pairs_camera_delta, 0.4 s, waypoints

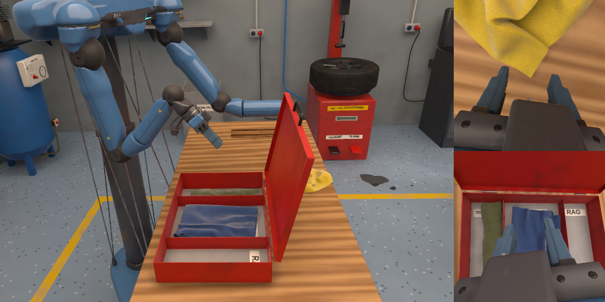R -32 -29 1216, 67 72 16, 4 18 -98, 42. L 301 13 1619, 7 91 42, -100 7 0, 58. Base. Camera 834, -4 -89 -45

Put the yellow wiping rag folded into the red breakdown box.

R: position x=+0 y=+0 z=+0 | L: position x=+7 y=+35 z=+20 rotation rx=+3.1 ry=+18.8 rz=+9.0 grip=-4 | base forward=+0 left=+0 turn_left=+0.0
